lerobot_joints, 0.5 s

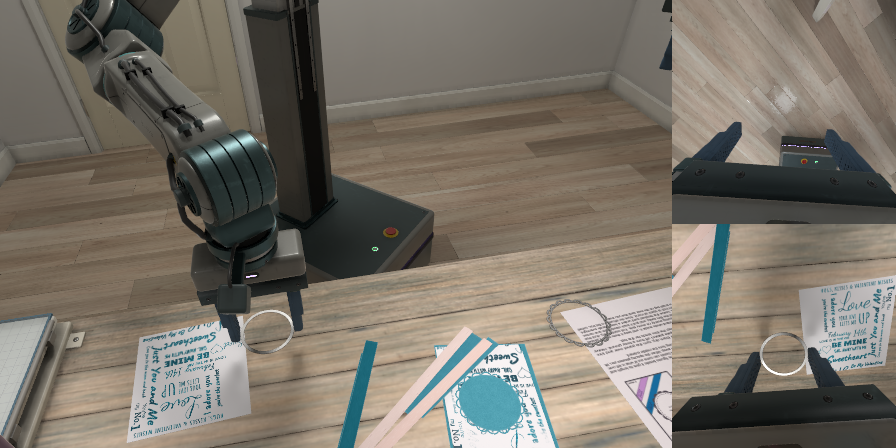R joints 9 57 69 56 -87 27, 467 -704 808, 0 0 -100, -70 -72 0, 62. L joints 44 0 62 0 -106 0, 724 239 855, 0 0 -100, 0 -100 0, 110. Torso joints 766. Camera 761 -917 1248, -49 59 -64, 80 59 -6
{"right_j1.pos": 9.2, "right_j2.pos": 56.5, "right_j3.pos": 69.3, "right_j4.pos": 55.7, "right_j5.pos": -87.4, "right_j6.pos": 26.9, "right_grip.pos": 57, "left_j1.pos": 44.0, "left_j2.pos": 0.0, "left_j3.pos": 62.0, "left_j4.pos": 0.0, "left_j5.pos": -106.0, "left_j6.pos": -0.1, "left_grip.pos": 100, "t1.pos": 765.9}

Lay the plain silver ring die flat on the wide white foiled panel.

{"right_j1.pos": 5.1, "right_j2.pos": 61.0, "right_j3.pos": 61.2, "right_j4.pos": 62.0, "right_j5.pos": -81.0, "right_j6.pos": 18.8, "right_grip.pos": 55, "left_j1.pos": 44.1, "left_j2.pos": 0.0, "left_j3.pos": 61.9, "left_j4.pos": 0.0, "left_j5.pos": -105.9, "left_j6.pos": -0.1, "left_grip.pos": 100, "t1.pos": 765.9}
